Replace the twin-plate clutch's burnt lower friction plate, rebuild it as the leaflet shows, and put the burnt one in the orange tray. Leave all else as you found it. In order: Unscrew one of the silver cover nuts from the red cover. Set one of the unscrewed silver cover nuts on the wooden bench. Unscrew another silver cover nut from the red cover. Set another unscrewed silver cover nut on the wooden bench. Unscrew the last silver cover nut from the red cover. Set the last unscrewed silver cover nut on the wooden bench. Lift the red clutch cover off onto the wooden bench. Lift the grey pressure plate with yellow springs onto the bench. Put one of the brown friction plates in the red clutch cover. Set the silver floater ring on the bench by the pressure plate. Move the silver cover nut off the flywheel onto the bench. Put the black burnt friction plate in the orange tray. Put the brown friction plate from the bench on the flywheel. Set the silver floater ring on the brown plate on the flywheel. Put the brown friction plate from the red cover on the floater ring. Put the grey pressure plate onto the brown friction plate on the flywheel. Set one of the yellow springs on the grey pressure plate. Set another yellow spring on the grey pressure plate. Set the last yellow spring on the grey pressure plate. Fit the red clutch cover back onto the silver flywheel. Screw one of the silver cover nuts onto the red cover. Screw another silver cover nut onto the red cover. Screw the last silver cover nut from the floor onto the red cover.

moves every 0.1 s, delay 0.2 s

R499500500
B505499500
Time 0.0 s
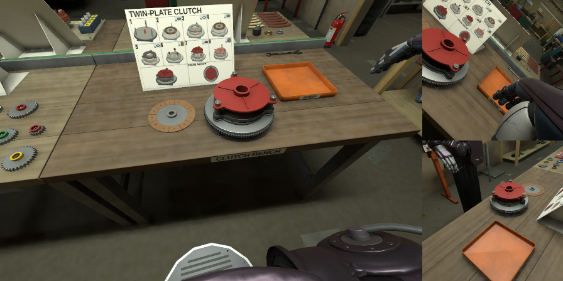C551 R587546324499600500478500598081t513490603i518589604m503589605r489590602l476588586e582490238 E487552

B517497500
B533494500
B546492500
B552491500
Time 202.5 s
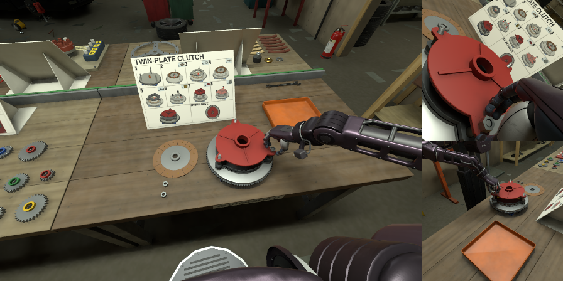C551 R549616334500600499446501584029t513519604i520560606m505560605r492534555l482533550e607551270 E487552

R498499502501550500500
R498500501501551500500
R499500500500542499500
R498501500500530499500
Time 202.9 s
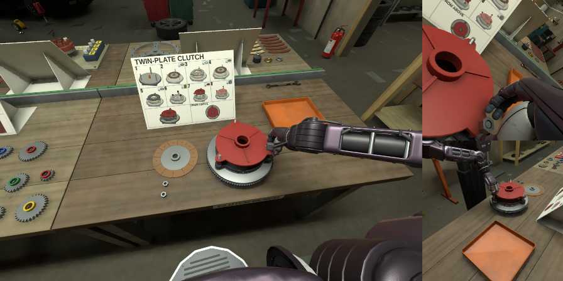C551 R549616334498600500520501598029t513519604i520560606m505560605r492534555l482533550e602550282 E487552

R498501499499524499500e478473532
R500500500499522499500e469453535
R502497501500520499500e470457528
R501498500500512499500e482478515
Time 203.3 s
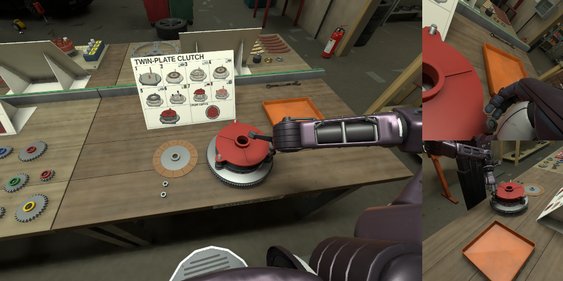C551 R548616334498600500552501586029t513519604i520560606m505560605r492534555l482533550e596547291 E487552

hold
hold
hold
Rt500502501i500497500m501499501
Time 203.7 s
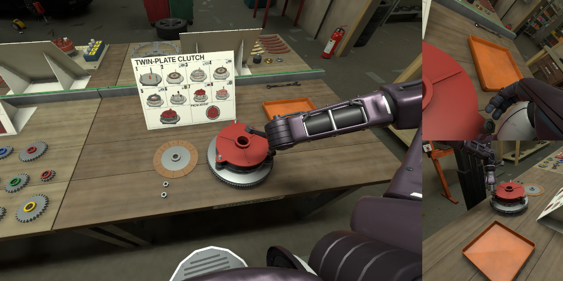C551 R549616334499600500563500577029t513519604i520560606m505560605r492534555l482533550e588536299 E487552

Rt500510501i500494500m501491501
Rt500505500m500493500
Rt500506500i500494500m500494500
Rt500504499i500499500m500499500
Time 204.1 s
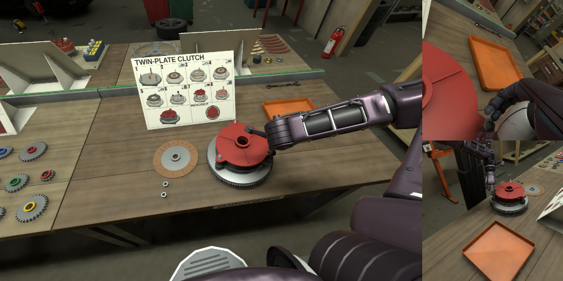C551 R549616334499600500563500577018t513524605i520556606m506553606r492534555l482533550e588536299 E487552

Rt500508498i500498499m500498499r500500499l500500499
Rt501513496i500496498m500496498r500500497l500500498
Rt501515495i499495498m499494497
Rl501500498
Rr500500498l501500498
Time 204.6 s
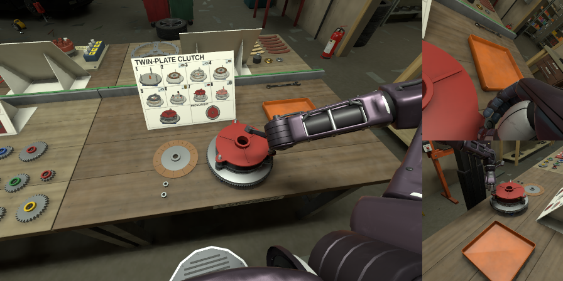C551 R549616334499600500563501577013t513526605i520552605m506551605r492534554l482533549e589536299 E487552

Rr500500498
Rr500500498l500500498
R500499500500496500500r500500498l500500498
R500499500500481500500t500513496r500500498e519510481
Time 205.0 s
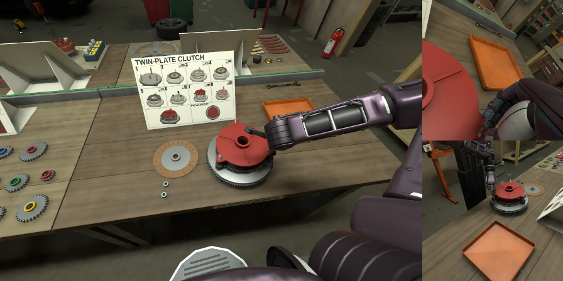C551 R549616334499600500563501577011t513527604i519550604m505551605r492534551l483533546e589536299 E487552

R500499500500466500500r500500498l500500498e534522463
R501499500501458500500i500497499r500501498e539532452
R500499500501456500500l500501499e534533450
R501499501501456500500t498513496e526527453
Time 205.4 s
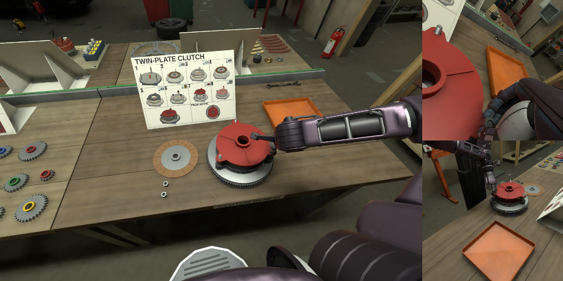C551 R549615334499600499529501596011t514527604i519550604m504551604r492534548l482533544e599542287 E487552

R500499501501457500500
R500498501501457500500t497513496r499501499l500501499
R500499501500456500500
R501499502500457501500
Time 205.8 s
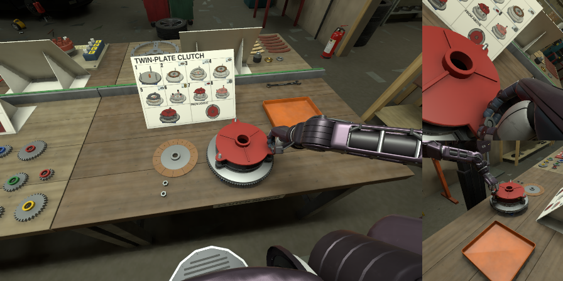C551 R549615334500600499476501597010t515528604i519550604m505551604r492535548l482534543e606549275 E487552

R500499502501458501500
R500499502501458501500t496512496r500501500
R499499503501457501500
R499499503501457501500
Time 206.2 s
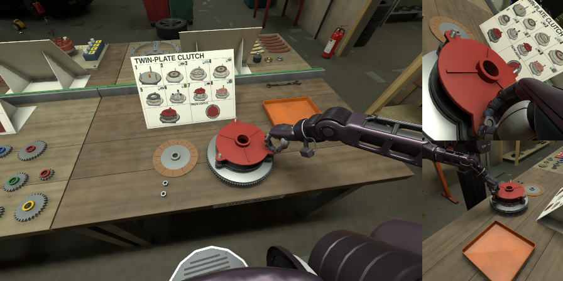C551 R549615334500600498421501561010t515529604i519551604m505551605r491536547l482535543e607550272 E487552

R499499503501457500500
R499499503501457500500
R498499502500457500500t495511496
R498499502500456501500
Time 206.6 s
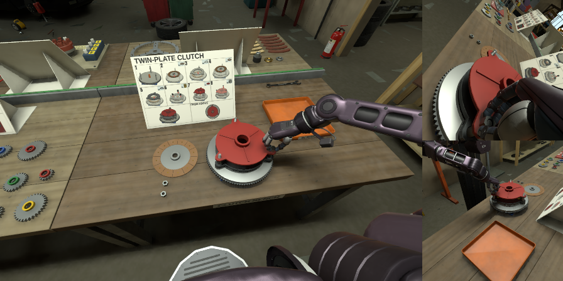C551 R549615334501600499401501513010t514529604i520551604m505551605r491536547l482535543e603547280 E487552

R498499502500456501500e480504531
R498499502500457500500e478504529
R497499502500457500500e475497529
R496499501500457500500e468482533
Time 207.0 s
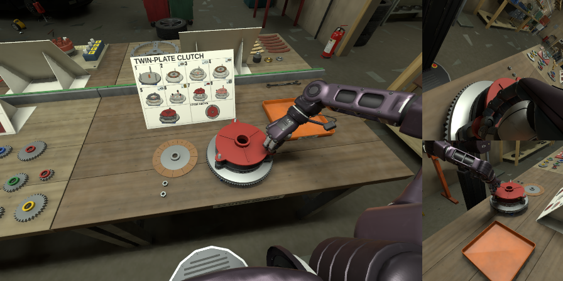C551 R549615334500600499415500447010t513529604i520551604m505552605r491536547l482535543e594547294 E487552

R497499501500460500500e464469531
R498498501501474499500e473474521
R498498501
R498499501500498500500
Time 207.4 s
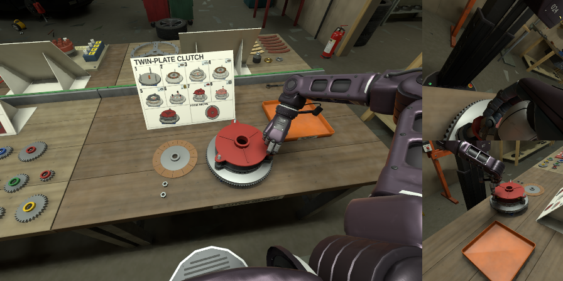C551 R549616334500600499450500413010t512529604i519551604m505552605r491536547l482535543e584542304 E487552

hold
Rt499510497i499496499m500492497
hold
R497498500
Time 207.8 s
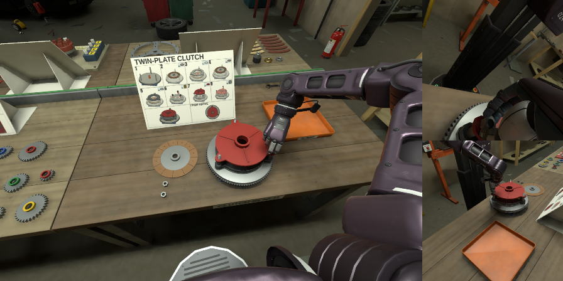C551 R549615334501600499454500411010t511529604i520551604m505553605r491536547l482535543e581539306 E487552

R497497500
R497497500
hold
Rt500510497
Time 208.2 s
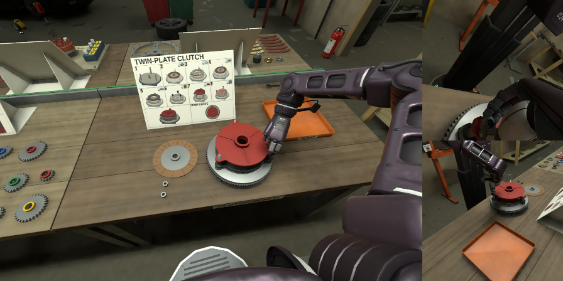C551 R549615334501600499454500411011t511529604i519551604m505553605r491536547l482535543e581538306 E487552

hold
hold
R498495500e499495500
R498492500e498491500
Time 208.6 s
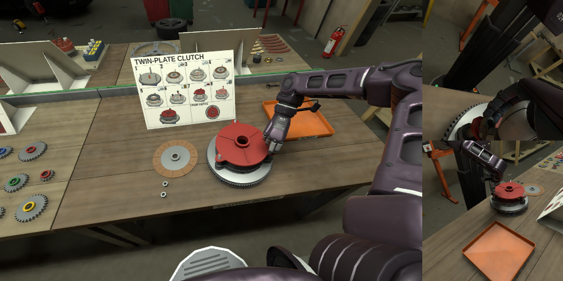C551 R549615334501600499454500411011t512528604i519550604m505552605r491536547l482535543e582538306 E487552

R498490500e498490499
R498491500e498492499
R499491499t501508497i500497499e499492499
R497491498500501500500t501506498i500498500m500494498e500492498
